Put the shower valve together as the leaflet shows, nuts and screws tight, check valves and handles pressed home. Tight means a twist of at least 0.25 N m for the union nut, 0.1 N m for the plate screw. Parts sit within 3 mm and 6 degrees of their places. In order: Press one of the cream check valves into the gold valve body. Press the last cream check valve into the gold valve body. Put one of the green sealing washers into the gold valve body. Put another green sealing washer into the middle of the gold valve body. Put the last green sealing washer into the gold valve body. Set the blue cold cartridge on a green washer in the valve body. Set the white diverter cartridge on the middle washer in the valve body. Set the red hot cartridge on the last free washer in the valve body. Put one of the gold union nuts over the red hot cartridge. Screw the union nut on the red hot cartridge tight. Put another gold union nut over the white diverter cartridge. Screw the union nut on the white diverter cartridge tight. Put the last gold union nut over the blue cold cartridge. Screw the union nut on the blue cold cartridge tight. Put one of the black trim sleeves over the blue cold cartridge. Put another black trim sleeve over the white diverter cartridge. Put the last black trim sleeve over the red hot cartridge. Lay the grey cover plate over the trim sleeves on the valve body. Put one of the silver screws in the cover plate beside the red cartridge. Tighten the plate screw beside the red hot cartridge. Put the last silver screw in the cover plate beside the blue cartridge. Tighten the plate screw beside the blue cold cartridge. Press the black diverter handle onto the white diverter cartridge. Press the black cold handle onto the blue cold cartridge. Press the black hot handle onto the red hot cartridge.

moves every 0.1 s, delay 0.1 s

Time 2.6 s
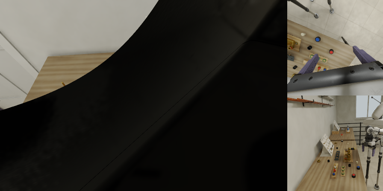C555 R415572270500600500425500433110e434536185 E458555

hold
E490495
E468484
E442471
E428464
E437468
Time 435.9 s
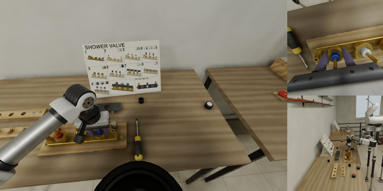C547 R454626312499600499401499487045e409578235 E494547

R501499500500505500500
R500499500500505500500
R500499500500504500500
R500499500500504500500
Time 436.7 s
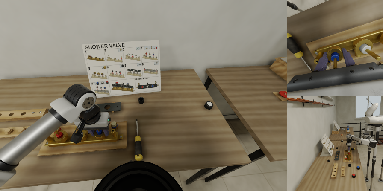C547 R454626312499600500400499500045e409578235 E494547

R500499500500504500500
R500499500500504500500
R500499500500505500500
R500499500500505500500
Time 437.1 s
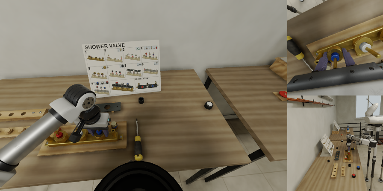C547 R454626312499600500400499505045e409578235 E494547

R500499500500504500500
R500499500500504500500
R500499500500504500500
R500499500500505500500
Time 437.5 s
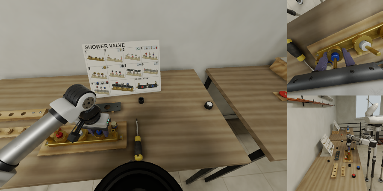C547 R454626312499600500401499512045e409578235 E494547

R500499500500505500500
R501499500500504500500
R501499500500504500500
R501499500500504500500
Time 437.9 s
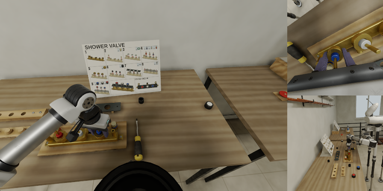C547 R454626312499600500402499517045e409579235 E494547

R500499500500505500500
R500499500500505500500
R500499500500504500500
R501499500500504500500
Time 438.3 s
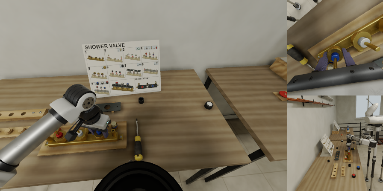C547 R454626312499600500403499523045e409579235 E494547

R501499500500504500500
R501499500500505500500
R501499500500505500500
R501499500500504500500
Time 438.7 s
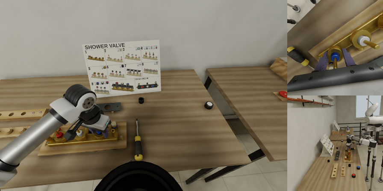C547 R454626312499600500404499529045e409579235 E494547

R501499500500504500500
R501499500500504500500
R501499500500504500500
R501499500500503500500
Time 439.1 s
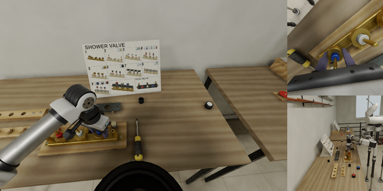C547 R454626312499600500406499534045e409579235 E494547

hold
hold
hold
hold
hold
R500499500
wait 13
R500500500500500500523
hold
hold
hold
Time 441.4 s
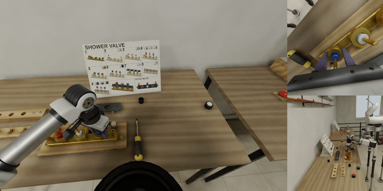C547 R454626312499600500407499536045e409579235 E494547

hold
hold
hold
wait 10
R500500500500493500500
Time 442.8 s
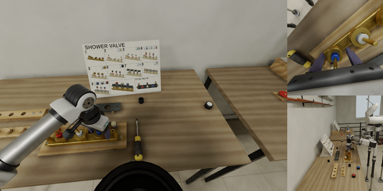C547 R454626312499600500407499536068e409579235 E494547

R500500500500481500500
R500500500500471500500
R500500500500467500500
R500500500500466500500
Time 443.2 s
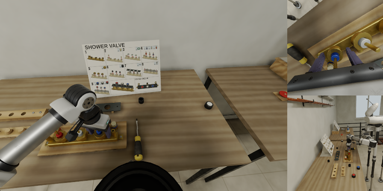C547 R454626312499600500401499515068e409578235 E494547

R500500500500467500500
R500500499500467500500
R500500499500467500500
R500500500500467500500
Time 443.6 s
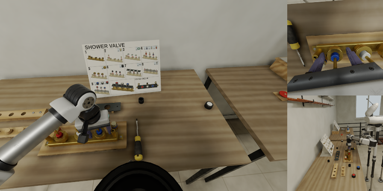C547 R454626312499600499405499469068e409576235 E494547

R500500500500467500500
R500500500500467501500
R500500500500467501500
R500500500501467500500
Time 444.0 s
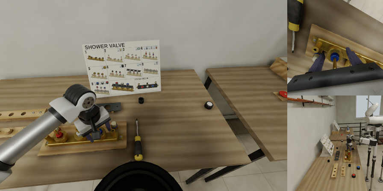C547 R454626312499600499429499429068e409574234 E494547

R500500500501466500500
R500500500500466500500
R500500500500467500500
R500500500500467500500
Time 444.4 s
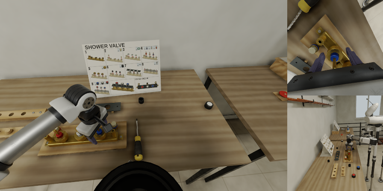C547 R454626312499600499463499407068e409571234 E494547

R500500500500467500500
R500500500500467500500
R500500500500467500500
R500499500501467500500
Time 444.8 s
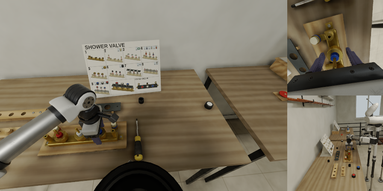C547 R454626312499600499515499401068e410569234 E494547

R500500500501467500500
R500500500500467500500
R500500500500467500500
R500500500500467500500
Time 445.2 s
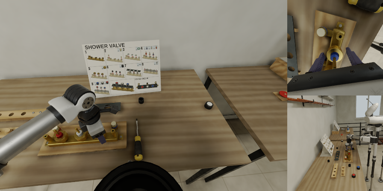C547 R454626312500600499557499418068e410566233 E494547

R500500500500467500500
R500500500500467501500
R500500501500474501500
R501500500500486500500
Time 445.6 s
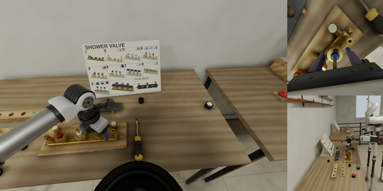C547 R454626312500600499588500452068e411563233 E494547

R500500500
hold
hold
hold
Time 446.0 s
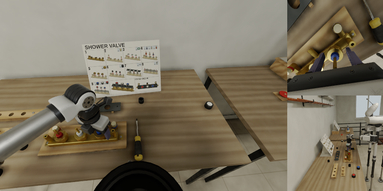C547 R454626312500600499593500464068e411562233 E494547

hold
hold
R500500500500500500460
R500500500500500500460
R500500500500500500460
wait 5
R500500500500500500460
R500500500500500500490
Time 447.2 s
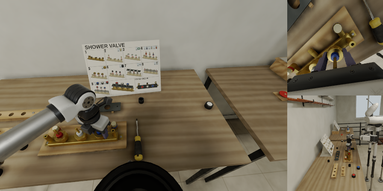C547 R454626312500600499593500464045e411562233 E494547

R500500500500500500490
R500500500500500500490
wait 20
R500500500500503500500
R500500500500509500500
R500500500500515500500
R500500500500517500500
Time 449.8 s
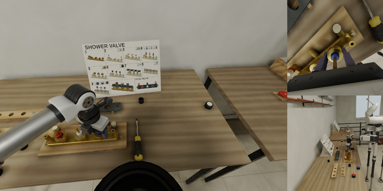C547 R454626312500600499592500461045e411562233 E494547

R500500500500517500500
R500500500500517500500
R500500500500517500500
R500500500500516500500
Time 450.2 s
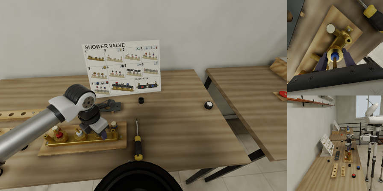C547 R454626312500600499579500439045e410563233 E494547

R500500500500516500500
R500500500500517500500
R500500500500517500500
R500500500500517500500
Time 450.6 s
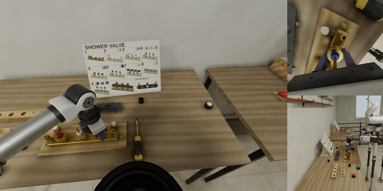C547 R454626312499600499563500422045e410565233 E494547

R500500500500516500500
R501500500500516500500
R501500500500516500500
R501500500500517500500
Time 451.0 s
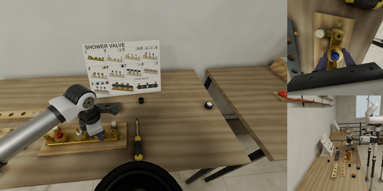C547 R454626312499600499543500410045e410566234 E494547

R500500500500517500500
R500500500500517500500
R500500500500513500500
R500500500499507500500
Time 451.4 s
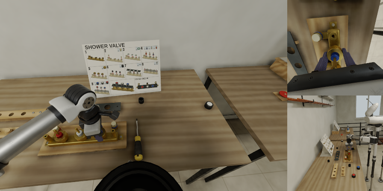C547 R454626312499600499524500403045e410567234 E494547

hold
hold
R500500500500502499500
R500500500500516499500
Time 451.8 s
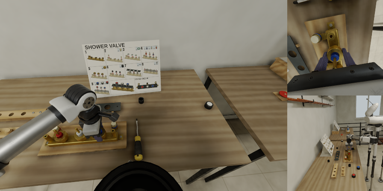C547 R454626312499600499515500401045e410567234 E494547

R500500500499531500500
R500500500499540500500
R500500500499542500500
R500500500499542500500
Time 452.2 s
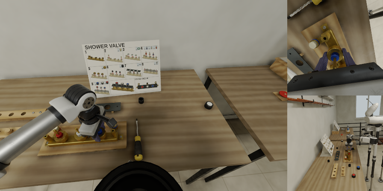C547 R454626312499600500480500402045e410569234 E494547

R500500500499542500500
R500500500499541500500
R500500500499541500500
R500500500499542500500
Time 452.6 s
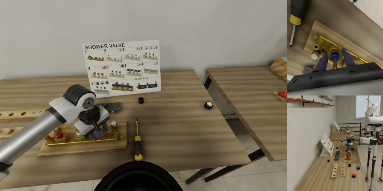C547 R454626312499600500429500429045e409572234 E494547

R500500500499542500500
R500500500499542500500
R500500500499539501500
R500500500500526501500
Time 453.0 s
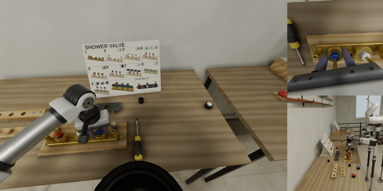C547 R454626312500600500404500473045e409574234 E494547

hold
hold
hold
R500500500500500500523
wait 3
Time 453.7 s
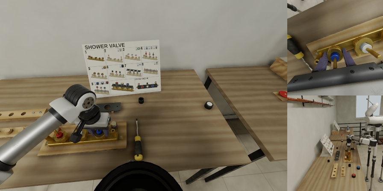C547 R454626312500600500400500503045e409575234 E494547

hold
hold
hold
hold
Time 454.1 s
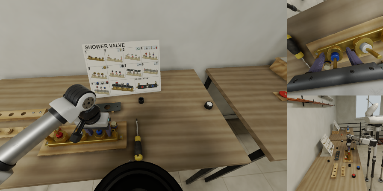C547 R454626312500600500400500502068e409575234 E494547

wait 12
R500500500500493500500
R500500500500481500500
R500500500500471500500
R500500500500467500500
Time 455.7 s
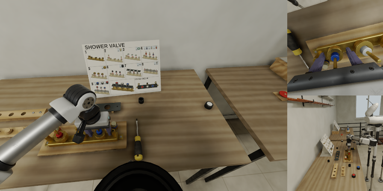C547 R454626312499600500401499486068e409575234 E494547

R500500500500466500500
R500500500500467500500
R500500499500467500500
R500500499500467500500
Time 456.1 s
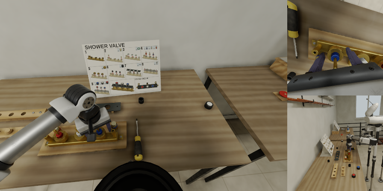C547 R454626312500600500418499443068e409572234 E494547

R500500500501467501500
R500500500501467501500
R500500500500467500500
R500500500500467500500
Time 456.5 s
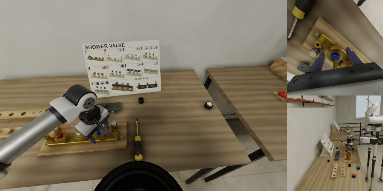C547 R454626312499600500452499412068e410570234 E494547

R500500500500467500500
R500500500500467500500
R500500500500467500500
R500500500500467500500
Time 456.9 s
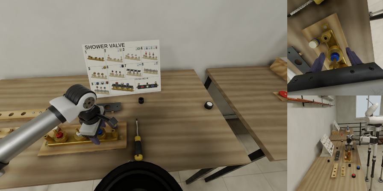C547 R454626312499600499497499400068e410567234 E494547

R500500500501466500500
R500500500501466500500
R500500500500467500500
R500500500500467500500
